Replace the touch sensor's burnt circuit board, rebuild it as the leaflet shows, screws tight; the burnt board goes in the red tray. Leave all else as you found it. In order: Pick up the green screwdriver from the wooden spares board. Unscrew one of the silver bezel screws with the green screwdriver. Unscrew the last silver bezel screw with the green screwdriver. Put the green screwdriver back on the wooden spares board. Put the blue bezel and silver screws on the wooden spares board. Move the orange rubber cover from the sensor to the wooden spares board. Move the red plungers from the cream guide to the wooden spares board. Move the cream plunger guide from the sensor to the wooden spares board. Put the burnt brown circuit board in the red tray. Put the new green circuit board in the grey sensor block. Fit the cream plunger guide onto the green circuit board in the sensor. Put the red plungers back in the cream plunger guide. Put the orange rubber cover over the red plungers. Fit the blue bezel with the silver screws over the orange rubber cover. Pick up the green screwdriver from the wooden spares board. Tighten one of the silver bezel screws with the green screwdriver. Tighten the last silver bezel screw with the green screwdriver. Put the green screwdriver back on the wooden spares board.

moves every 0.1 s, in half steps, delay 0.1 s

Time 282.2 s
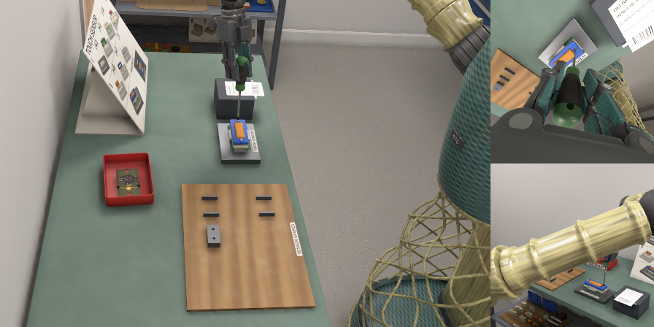C539 R511714608518596477580500560030e590638701

R500508500500492500500
R498502496502482500500
R498492496502484500500
R500478498
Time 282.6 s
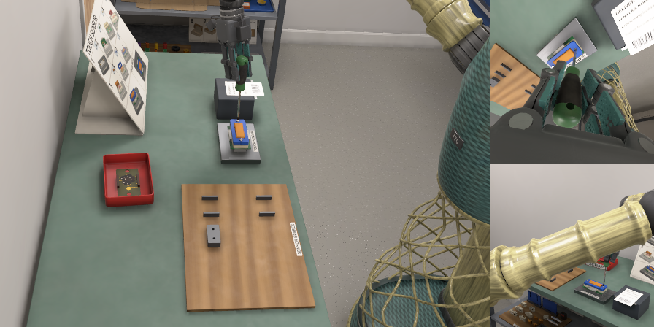C539 R511714608520596478574500567030e589638699

R500466496502500500500
R501464492504502498500
R499466480512508495500
R498468464523514492500
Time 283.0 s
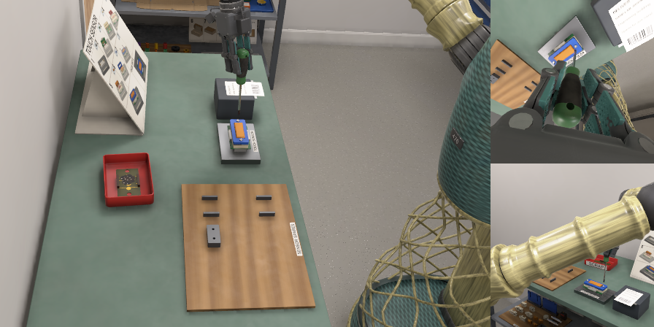C539 R511707606521596482576496565030e588633696

R503478450531518490500
R502496442537522489500e455450399
R502506438541524491500e452452384
R500516436545524491500e453456374
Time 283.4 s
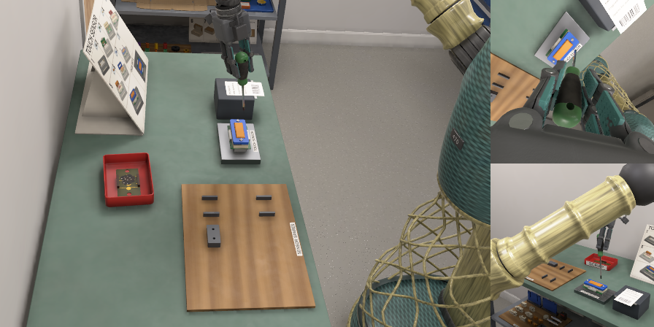C539 R511705594527596504584474548030e579621674

R500516438545524493500
R504520436544522495500
R506522440544522499500
R506526446544522501500
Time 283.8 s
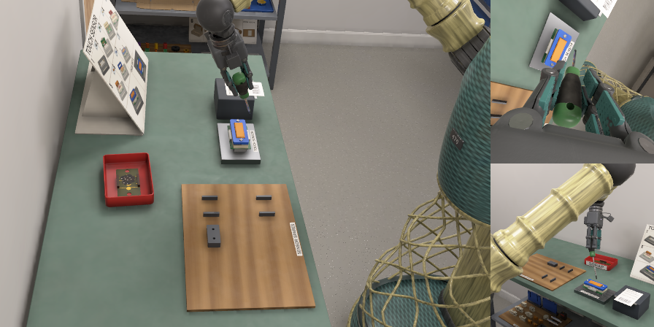C539 R512710581533589530589460521030e571615645

R508528448544520503500
R510532449546518505500e477506374
R511534453546518507500e478516376
R511536457545518509500e483522375
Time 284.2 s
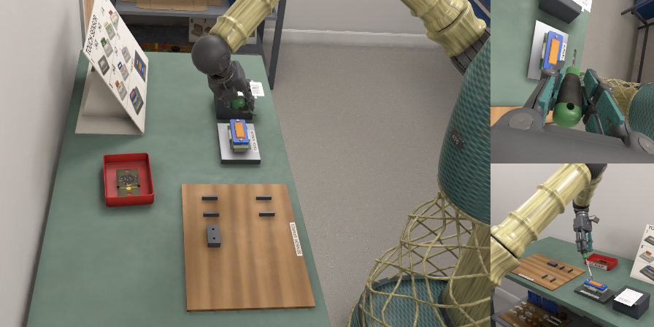C539 R514716571536578551592460497030e567615624

R511538457547516511500e487526375
R515542459547512511500
R517544461547510513500
R516542467545510515500
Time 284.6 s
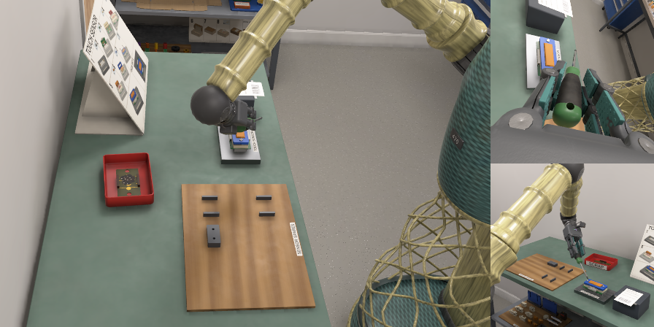C539 R517726561537557574593476472030e564623590

R518540471543508517500e513540375
R516538477541506517500e521538377
R511528483531504512500e514536413
R507518488520502507500e507526454
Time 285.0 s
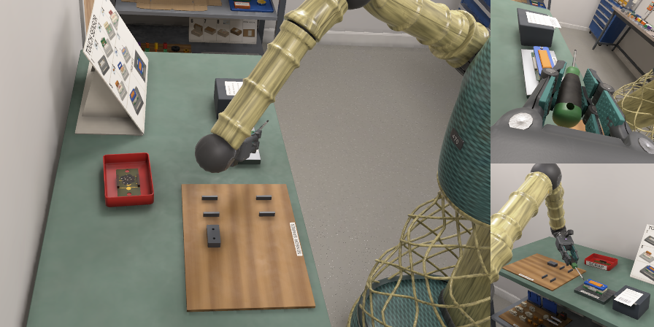C539 R521734556536537586593497462030e567632566

hold
hold
hold
R502500498502500500500
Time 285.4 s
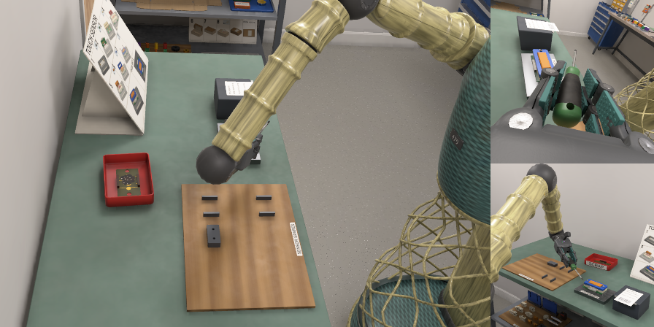C539 R521735555535535587593500462030e567633564

hold
hold
B500500507
B500500521
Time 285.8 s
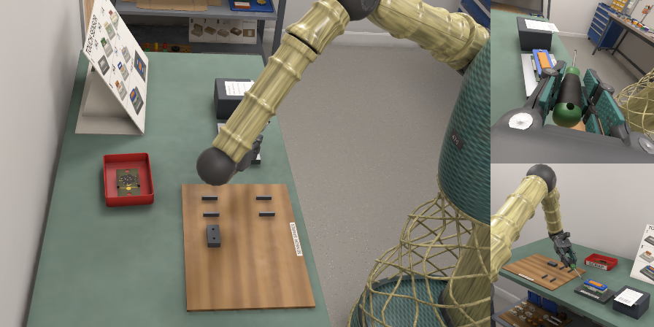C539 R521735554535535587593500463030e567633563

R502500496500498500500 B500500536
B500500549
R500498494 B500500559
B500500566
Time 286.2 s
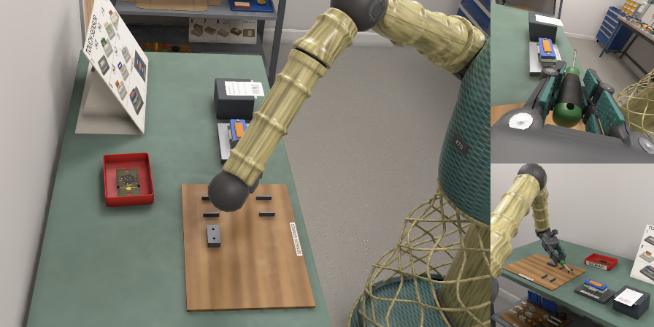C539 R524736533524535591597500475030e568633550

B500500570
B500500571
B500500568
B499500562
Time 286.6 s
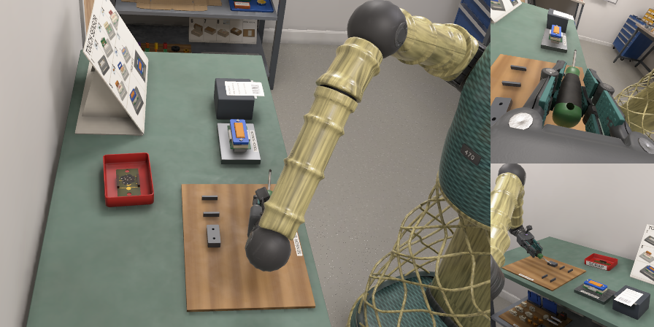C539 R535735492502535594600500498030e576633516

B499500553
B500500541
B500500527
R498500504 B500500512
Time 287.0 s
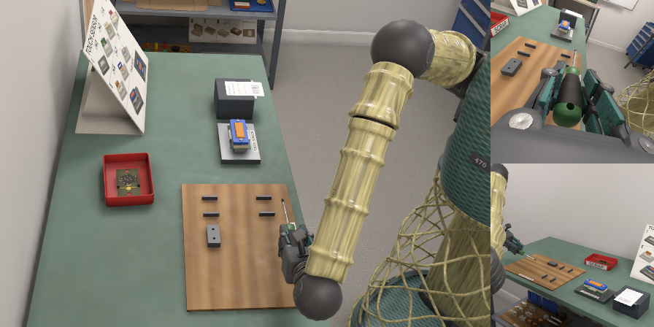C539 R546736471489535593599500511030e583633501

hold
R500498504
hold
hold
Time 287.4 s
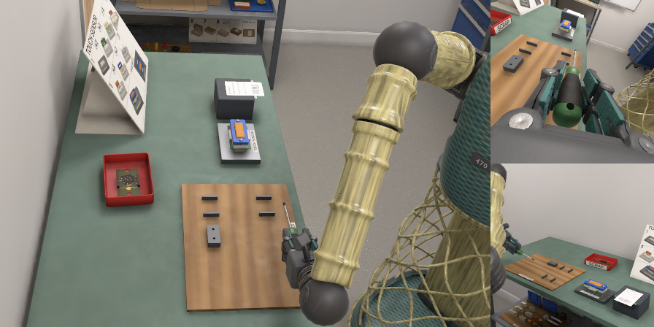C539 R546735471489535593599500511030e583633500

R502510500
R500524500
R500542498
R500556498
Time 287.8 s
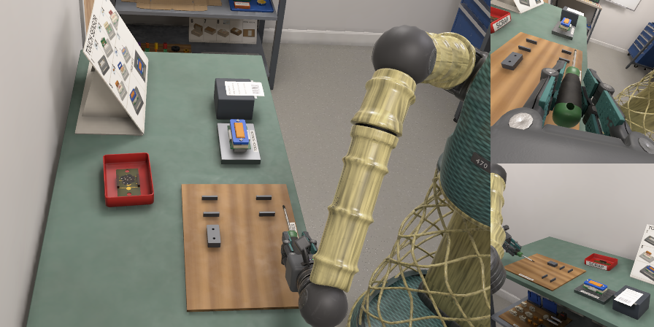C539 R546741471489535593599500511030e582637499

R502564498
R498562498500502500500
R498550498e486540493
R500536498e490528495
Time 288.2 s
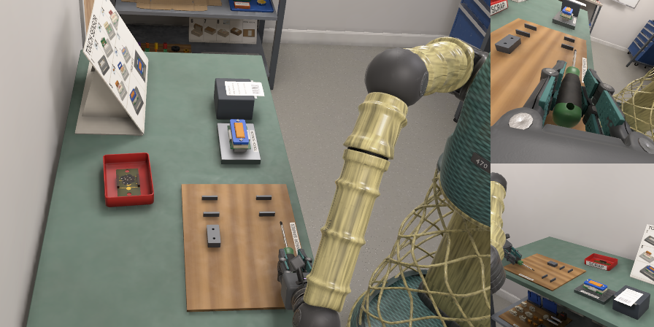C539 R546754471491534593600500510030e580647496

R502522498e496516496
R502516500e498512496
R500512500e500508498
R500508500e500504500
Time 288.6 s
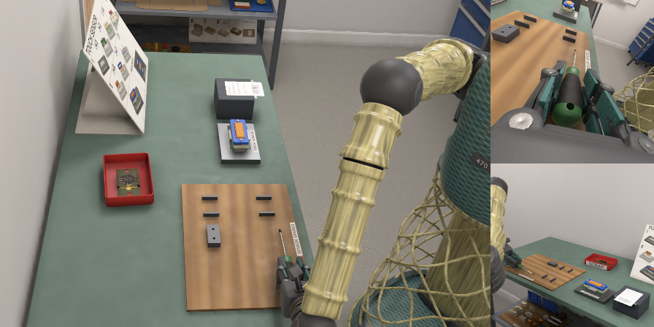C539 R546758471490535593599500510030e579650495

Re500502500
hold
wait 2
R502500502500500500512
hold
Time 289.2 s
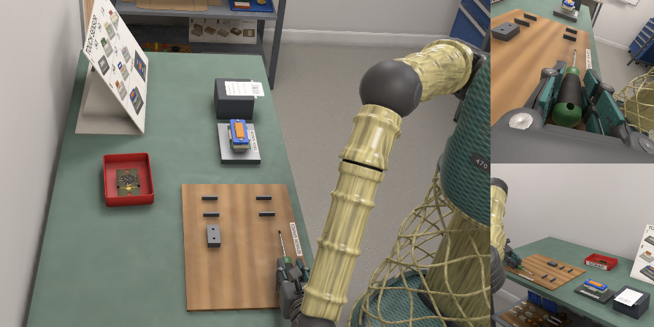C539 R546758471490535593599500510030e579650495

hold
hold
hold
hold
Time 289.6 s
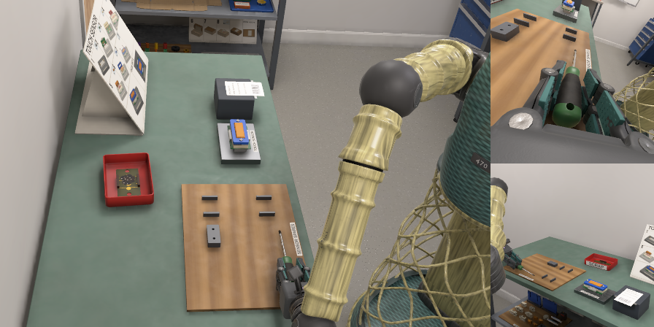C539 R546758471490535593599500510036e579650495

R500494500
R500488500
R500470498500500500514
R500442498
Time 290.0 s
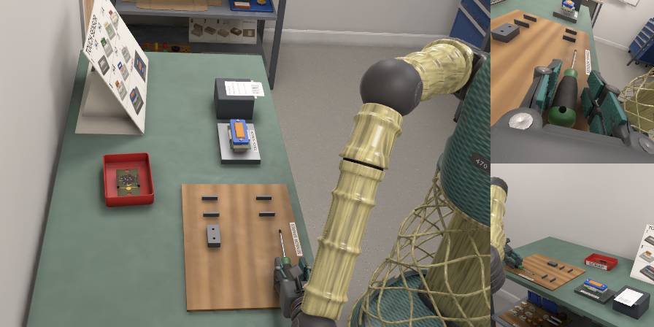C539 R546757471490535593599500510046e580648495

R502420494496500500500e509440521
R503412488492500499500e510432527
R501412480488500499500e512432529
R502418472484500499500e512438529
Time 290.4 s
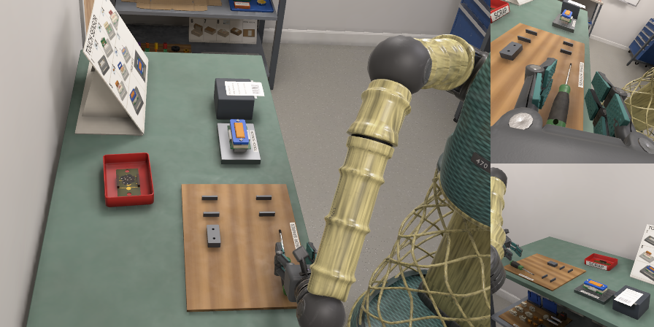C539 R547742469490538592599500511056e582637499

R504432472484500499500
R503454482488500499500
R501476490
R498490496498502500500
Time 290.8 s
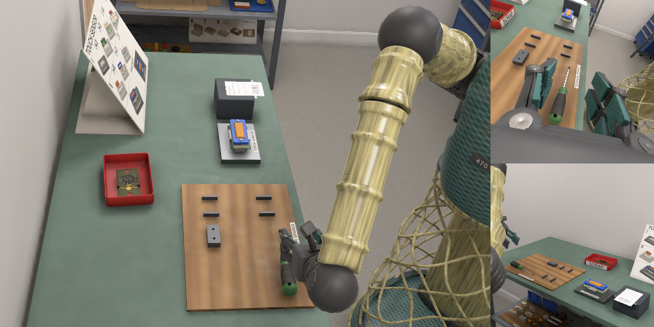C539 R547727464490548587599501511056e584626504

R500498498
hold
hold
hold
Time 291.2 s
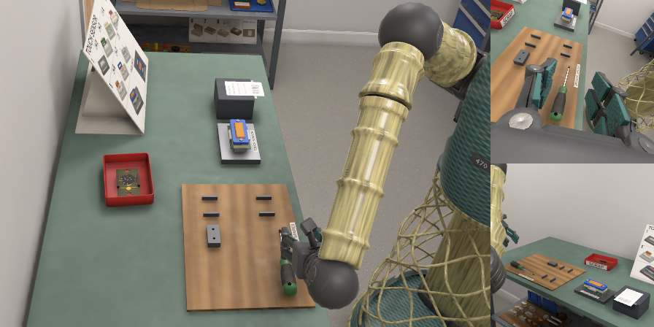C539 R547726464491549587599501510056e584625505

hold
hold
hold
hold
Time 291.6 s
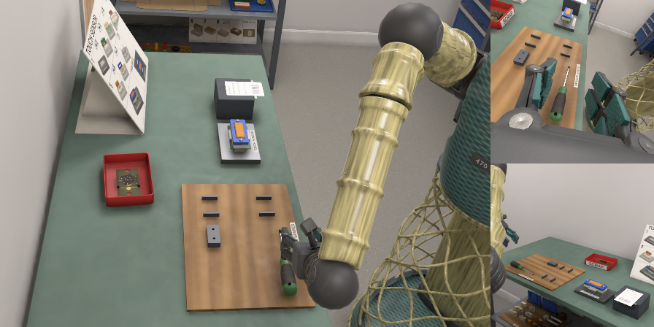C539 R547726464491549587599501510056e584625505

hold
hold
hold
hold
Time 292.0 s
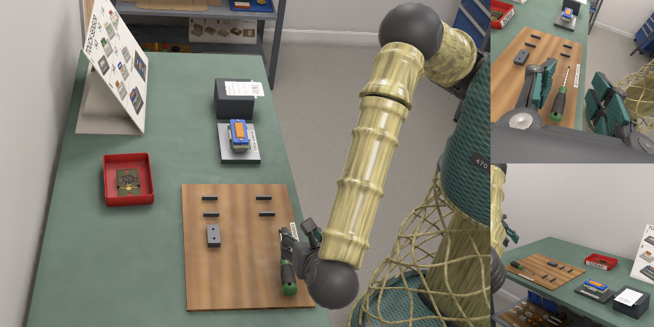C539 R547726464491549587599501510056e584625505

done
